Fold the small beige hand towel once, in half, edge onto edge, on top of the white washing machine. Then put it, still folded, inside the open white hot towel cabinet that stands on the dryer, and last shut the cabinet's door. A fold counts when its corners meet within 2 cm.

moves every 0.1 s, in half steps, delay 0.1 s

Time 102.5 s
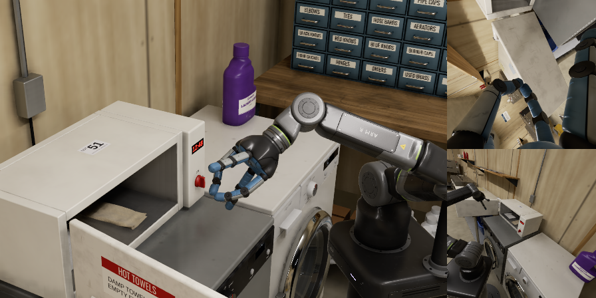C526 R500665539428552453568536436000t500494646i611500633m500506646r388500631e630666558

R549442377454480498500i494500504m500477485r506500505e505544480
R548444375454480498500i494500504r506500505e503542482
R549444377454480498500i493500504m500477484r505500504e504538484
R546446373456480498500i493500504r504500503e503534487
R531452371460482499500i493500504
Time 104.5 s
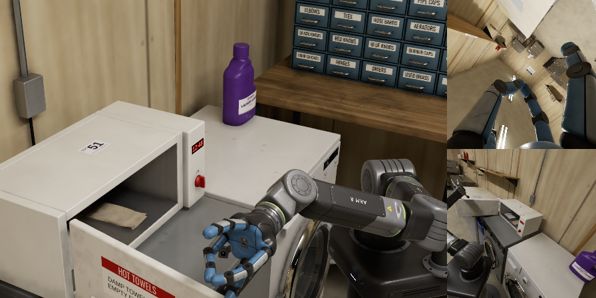C526 R498660464445514418583498444000t500495646i590500645m500505646r409500645e612686547

R531500552503500497500
R535502559507500496500
R540502568507500496500e552494506
R541502572507500496500e550496509
R539502582507502494500e551496511
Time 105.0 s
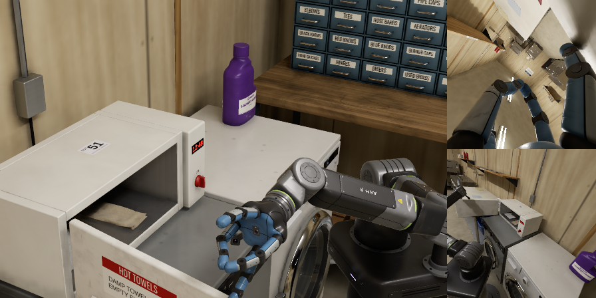C526 R505660474445517418583498444000t500495646i588500646m500505646r411500645e621685548

R535502590509504493500
R532504601510506493500e545492512
R528504610510508493500e530514504
R524504618510508493500e516530498
R521506621510510493500e502536491
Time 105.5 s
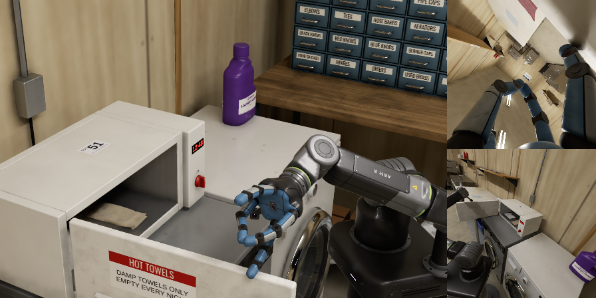C526 R513661495443525422581498441000t500495646i587501646m500505646r410500645e631684550

R511506623510512491500e496520495
R502506628512516490500e498498499
R489506632512520490500e497474505
R481506634512522490500
R475506634510524491500
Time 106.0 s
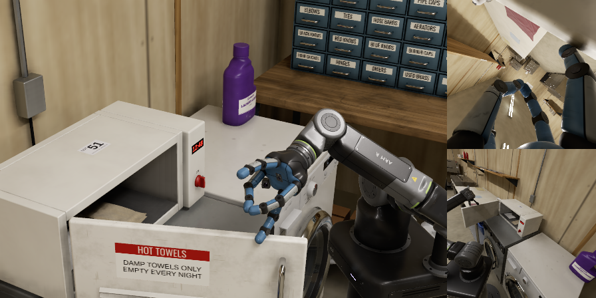C526 R515662524437534430574498433000t500495646i587501646m500505646r410500645e632687550

R470508633510524491500
R463508630509526489500e455476496
R455508629509528489500e443476495
R447506625508530490500e434478495
R440506622508532492500
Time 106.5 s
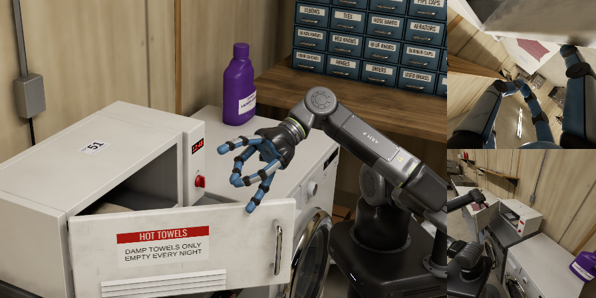C526 R508664554428544446559497419000t500495646i588501646m500505646r410500645e624680550

R437506619506532492500
R436506620506532492500
R433504618503532495500e421478507
R431504617501532498500e418484510
R428502613502530499500e419486514
